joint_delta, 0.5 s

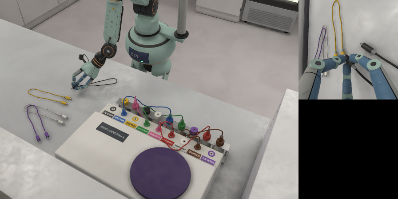R joints -7 33 116 -112 35 -29, 576 -59 51, 60 -45 -66, -49 44 -75, 11, tips 0 -15 147, 12 3 148, -12 3 148. Torso joints 298. Base. Camera 1342 798 1027, -62 -35 -70, -50 87 1

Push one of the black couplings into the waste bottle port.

R470382581544519643489t500500500i489499495m511499495 B500500500
